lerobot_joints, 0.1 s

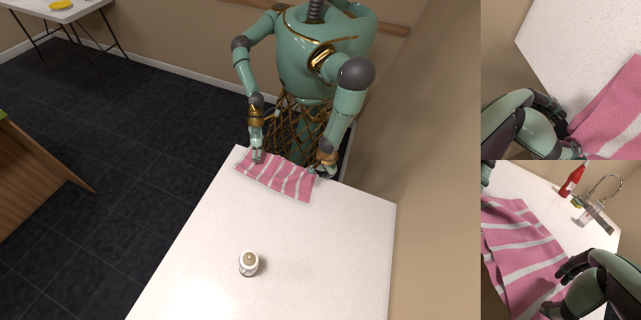R joints 86 -23 62 71 62 31 -123, 310 224 32, -6 9 -99, 47 88 5, 36, tips 13 15 104, 18 64 105, 3 64 105. L joints 146 45 -49 127 128 15 -52, 136 364 25, 18 -45 -88, 76 -50 41, 38, tips 13 -14 104, 18 -65 105, 4 -65 105. Torso joints 793. Camera 539 676 714, -19 -54 -82, -94 33 0
{"right_j1.pos": 85.6, "right_j2.pos": -22.8, "right_j3.pos": 62.0, "right_j4.pos": 71.0, "right_j5.pos": 61.8, "right_j6.pos": 30.6, "right_j7.pos": -122.9, "right_grip.pos": 45, "right_thumb_x.pos": 12.8, "right_thumb_y.pos": 15.3, "right_thumb_z.pos": 104.2, "right_index_x.pos": 17.9, "right_index_y.pos": 64.1, "right_index_z.pos": 105.3, "right_middle_x.pos": 3.3, "right_middle_y.pos": 63.7, "right_middle_z.pos": 105.4, "left_j1.pos": 145.7, "left_j2.pos": 45.0, "left_j3.pos": -49.3, "left_j4.pos": 127.5, "left_j5.pos": 127.8, "left_j6.pos": 15.2, "left_j7.pos": -51.8, "left_grip.pos": 47, "left_thumb_x.pos": 12.9, "left_thumb_y.pos": -14.4, "left_thumb_z.pos": 104.4, "left_index_x.pos": 17.9, "left_index_y.pos": -64.8, "left_index_z.pos": 105.2, "left_middle_x.pos": 3.5, "left_middle_y.pos": -64.6, "left_middle_z.pos": 105.0, "t1.pos": 793.0}

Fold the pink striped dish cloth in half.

{"right_j1.pos": 82.6, "right_j2.pos": -22.7, "right_j3.pos": 63.7, "right_j4.pos": 69.8, "right_j5.pos": 60.0, "right_j6.pos": 33.2, "right_j7.pos": -125.1, "right_grip.pos": 45, "right_thumb_x.pos": 12.9, "right_thumb_y.pos": 14.6, "right_thumb_z.pos": 104.3, "right_index_x.pos": 17.5, "right_index_y.pos": 64.0, "right_index_z.pos": 105.4, "right_middle_x.pos": 3.3, "right_middle_y.pos": 63.7, "right_middle_z.pos": 105.5, "left_j1.pos": 145.4, "left_j2.pos": 45.1, "left_j3.pos": -49.2, "left_j4.pos": 127.4, "left_j5.pos": 127.8, "left_j6.pos": 15.0, "left_j7.pos": -51.7, "left_grip.pos": 47, "left_thumb_x.pos": 13.1, "left_thumb_y.pos": -13.7, "left_thumb_z.pos": 104.4, "left_index_x.pos": 17.8, "left_index_y.pos": -65.0, "left_index_z.pos": 105.2, "left_middle_x.pos": 3.5, "left_middle_y.pos": -63.7, "left_middle_z.pos": 104.7, "t1.pos": 793.8}
